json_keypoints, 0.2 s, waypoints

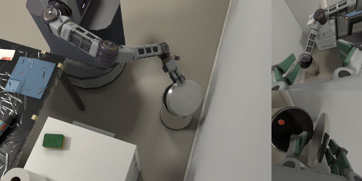R 763 -211 512, 66 -45 -60, 41 -45 79, 65. L 406 76 895, 17 -90 -41, -99 -15 -8, 112. Camera 810 -1000 2119, -16 37 -92, 95 32 -4
{"right": {"points": [684.0, -157.0, 583.6, 745.9, -192.1, 478.1, 780.7, -230.4, 545.3]}, "left": {"points": [386.3, 184.1, 943.7, 341.4, 66.6, 889.4, 471.5, 86.3, 899.8]}}

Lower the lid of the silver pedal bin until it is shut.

{"right": {"points": [670.0, -135.9, 549.5, 727.9, -174.5, 441.8, 766.4, -212.9, 514.4]}, "left": {"points": [386.3, 184.2, 943.7, 341.5, 66.7, 889.3, 471.6, 86.3, 899.9]}}
